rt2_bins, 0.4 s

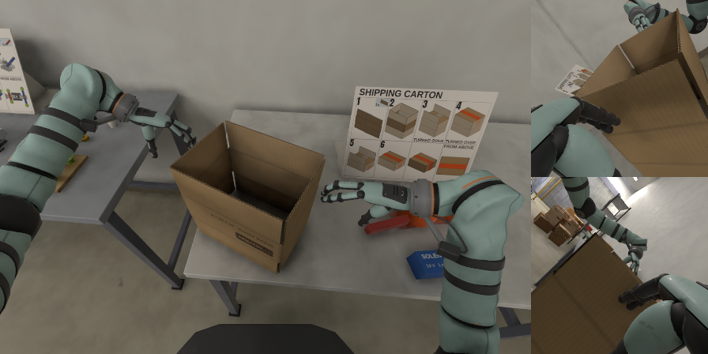R 361 -158 232, 16 48 -86, 31 81 50, 81, tips 13 -11 103, 18 88 105, 3 90 105. L 528 225 239, -19 -24 -95, -14 97 -21, 81, tips 13 11 103, 18 -88 105, 4 -89 106. Base. Head 0 45. Camera 121 0 620, 64 0 -77, 0 -100 0

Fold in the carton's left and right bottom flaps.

0 122 133 125 129 96 134 0 128 128 128 128 128 128 128 128 128 128 130 131 127 116 120 0 128 128 128 128 128 128 128 128 128 128 128 128 128 128
